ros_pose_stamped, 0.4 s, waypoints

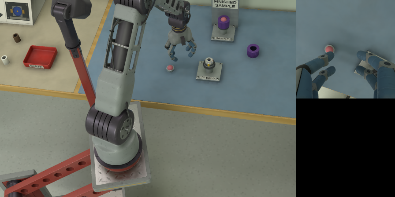R 566 426 921, 0 0 -100, 99 14 0, 46, tips 18 -31 146, 18 31 147, -18 31 147, -18 -31 147. Base. Camera 427 -897 2412, -2 60 -80, 99 -13 -11
pose: {position: {x: 0.5664, y: 0.4259, z: 0.9212}, orientation: {x: 0.658, y: 0.753, z: 0.001, w: 0.000}}
gripper: {position: 0.0465}
thumb: {thumb_x: 0.0184, thumb_y: -0.0311, thumb_z: 0.1465}
index: {index_x: 0.0184, index_y: 0.0313, index_z: 0.1466}
middle: {middle_x: -0.0184, middle_y: 0.0309, middle_z: 0.1467}
ring: {ring_x: -0.0184, ring_y: -0.0312, ring_z: 0.1468}
base: {forward: 0.0000, left: 0.0000, turn_left: 0.000}

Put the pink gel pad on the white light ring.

pose: {position: {x: 0.5090, y: 0.4413, z: 0.8791}, orientation: {x: 0.528, y: 0.849, z: 0.000, w: -0.001}}
gripper: {position: 0.0466}
thumb: {thumb_x: 0.0184, thumb_y: -0.0307, thumb_z: 0.1464}
index: {index_x: 0.0184, index_y: 0.0317, index_z: 0.1468}
middle: {middle_x: -0.0184, middle_y: 0.0306, middle_z: 0.1466}
ring: {ring_x: -0.0184, ring_y: -0.0318, ring_z: 0.1468}
base: {forward: -0.0001, left: 0.0001, turn_left: 0.000}
